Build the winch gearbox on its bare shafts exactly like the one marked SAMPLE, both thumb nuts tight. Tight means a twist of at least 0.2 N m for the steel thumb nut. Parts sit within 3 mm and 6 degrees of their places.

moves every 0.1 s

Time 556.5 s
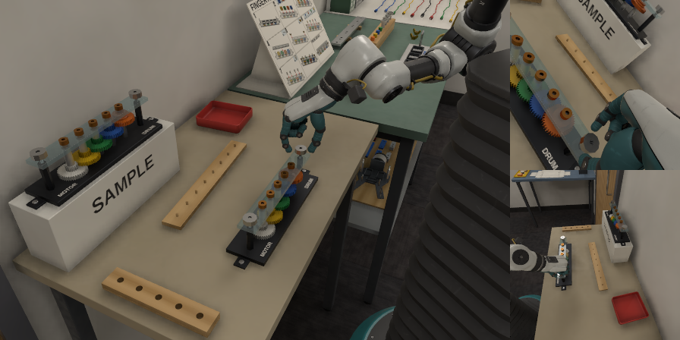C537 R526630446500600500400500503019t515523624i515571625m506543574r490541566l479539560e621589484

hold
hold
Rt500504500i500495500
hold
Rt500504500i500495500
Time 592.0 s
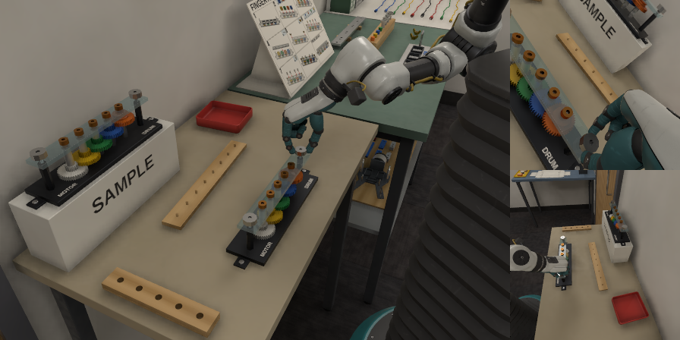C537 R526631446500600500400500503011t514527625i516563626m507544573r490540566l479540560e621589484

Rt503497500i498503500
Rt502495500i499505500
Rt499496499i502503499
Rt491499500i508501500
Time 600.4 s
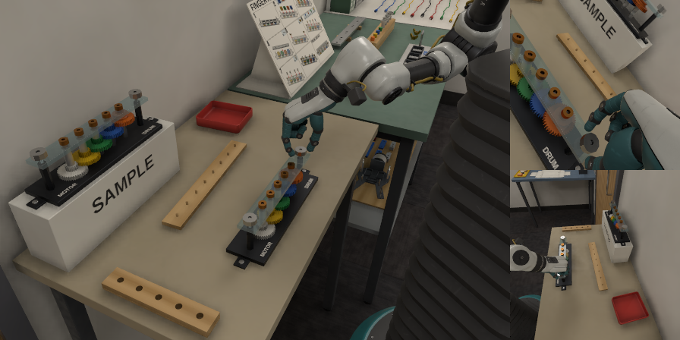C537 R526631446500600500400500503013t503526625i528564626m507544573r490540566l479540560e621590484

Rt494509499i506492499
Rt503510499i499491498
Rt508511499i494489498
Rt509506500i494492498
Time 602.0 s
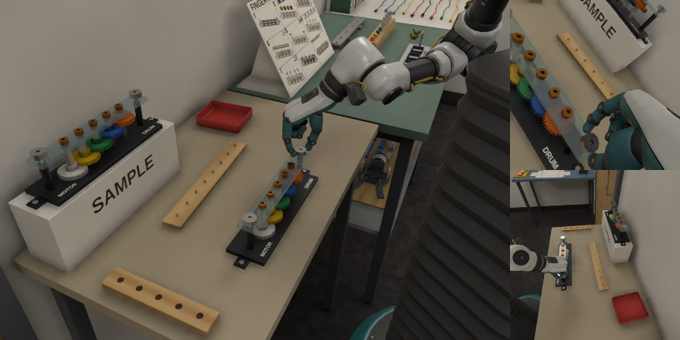C537 R526631446500600500400500503010t502528625i527562626m507544573r490540566l479540560e621589484

Rt497499500i504500500
Rt496502500i504498500
Rt496504500i504497500
Rt498505500i501496500
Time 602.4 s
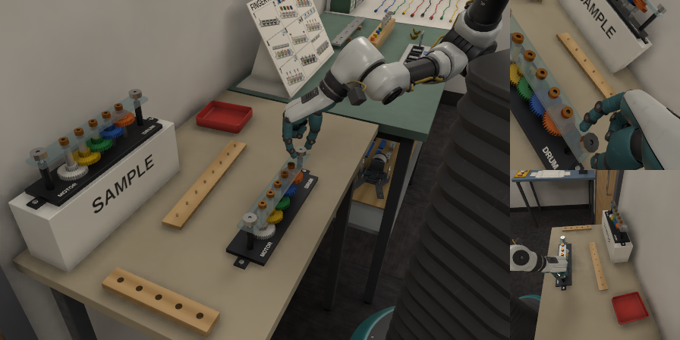C537 R526631446500600500400500503007t498530625i532561626m507544573r490540566l479540560e621589484

Rt503506500i497494499
Rt508509499i494491498
Rt509509499i493490497
Rt508505500i495493498
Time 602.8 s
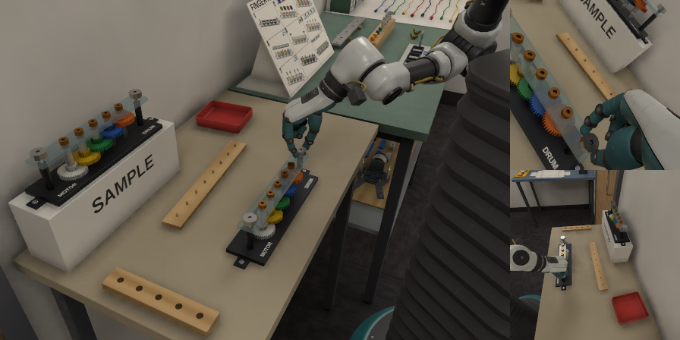C537 R526631446500600500400500503001t501534624i529557625m507544573r490540566l479540560e621590484

Rt508505500
hold
hold
Ri497493498
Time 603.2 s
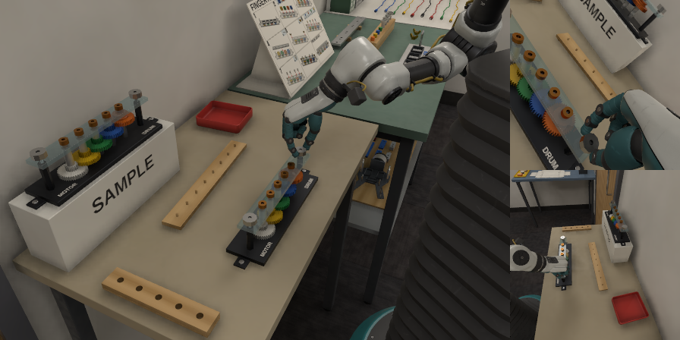C537 R526631446500600500400500503002t502533625i528557626m507544573r490540566l479540560e621589484

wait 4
Rt504506499i497494497
Rt500501500i501499499
Rt496497500i504503500
Rt498495500i503504500
Rt502493500i497506500
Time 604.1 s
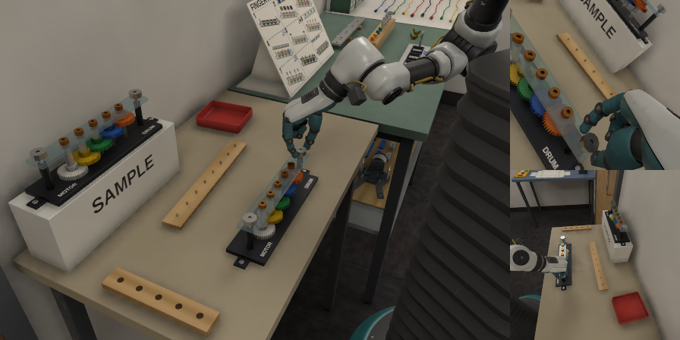C537 R526631446500600500400500503005t499531625i531560626m507544573r490540566l479540560e621589484

Rt509492500i490507500
Rt514493500i487507500
Rt499500500i501500500
Rt499501500i501500500
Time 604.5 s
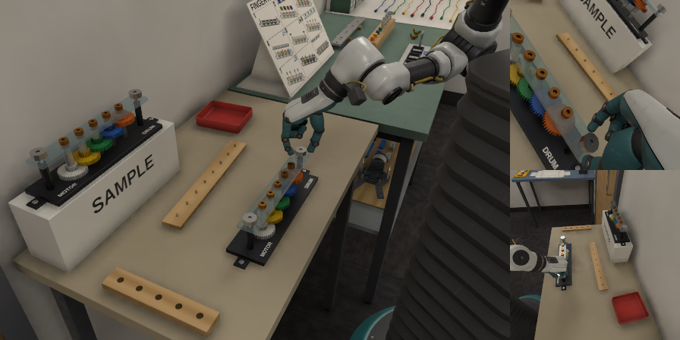C537 R526631446500600500400500503017t510524625i521567626m507544573r490540566l479540560e621590484

Rt504500500i495502500m500500501
Rt510499500
Ri494503500
Rt503508500i497496500
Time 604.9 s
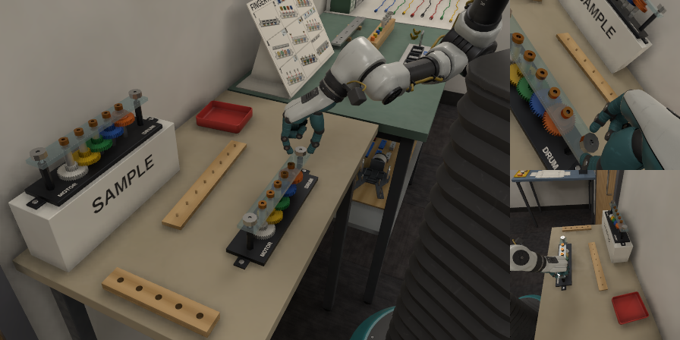C537 R526631446500600500400500503017t514524625i516569626m507544574r490540566l479540560e621590484

Rt501507500
Rt500507500i499494500
Rt500501499i500494500
Rt500505498i500497499
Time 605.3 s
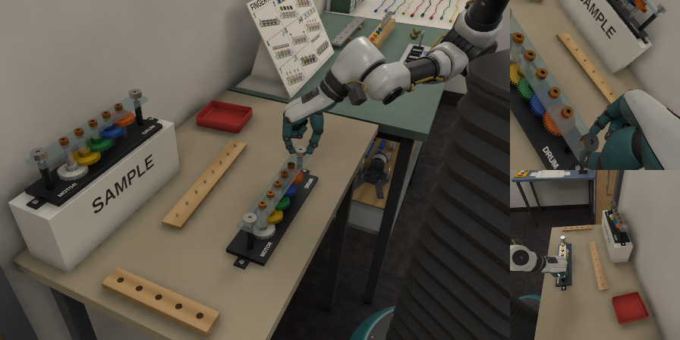C537 R527631446500600500400500503011t515527625i515564626m507544574r490540566l479540560e621589484

Rt501510498i501493498m500500499r500500499l500500499
Rt501514497i501491497m500500497r500500497l500500497
hold
Rt501512497m500500497r500500497
Rt501512497m500500497r500500497l501501498
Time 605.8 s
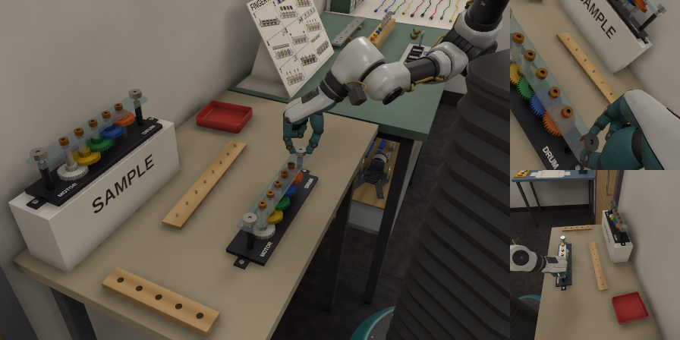C537 R527631446500600500400500503010t515529625i515564626m507544571r490540563l479540557e621589484

Rm500500497l501501498
Rm500500497r500500497l501501498
Rm500500497r500500497l500500498
hold
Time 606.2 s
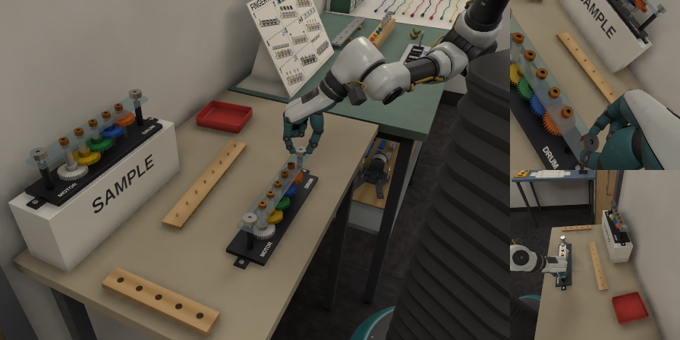C537 R527631446500600500400500503010t515529625i515564626m507544567r490540559l479541554e621589484

Rm500500497r500501497l500500498
hold
Rm500500497l500501498
hold
Rm500501498r499501499
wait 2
Rt501504499i501496499m500499502r500499501l500500501
Rt500496500i500504500m500499503r501499502l500499502
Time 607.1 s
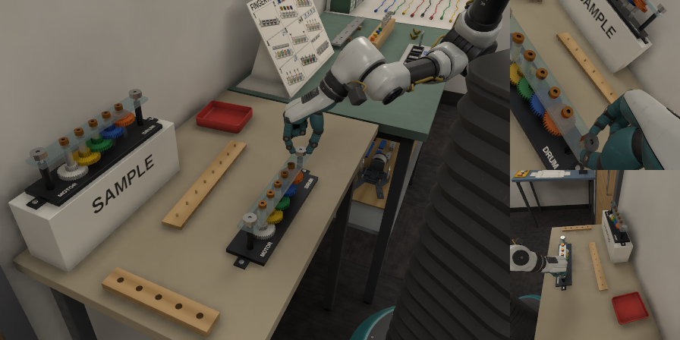C537 R527631446500600500400500503011t515528625i515564626m507545563r490542556l478541552e621589484

Rt498495500i501505500m500499503r501499503
Rt493498500i506503500m500500503r500500503l501499502
Rt487502500i512498500l501500502
Rt485507500i514494500m500500502r500500502
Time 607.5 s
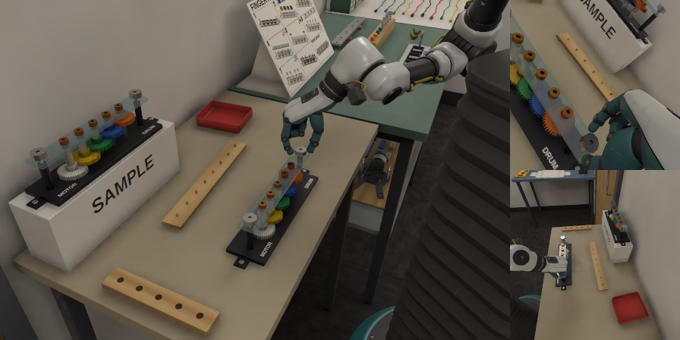C537 R526631446500600500400500503015t508525625i521567626m507544567r490541560l479540554e621589484

Rt490508500i510492500m500500502
Rt498509499i502492499l500500501
Rt506511499i496490498r500500501
Rt509511499i494489497m500500501l500500501
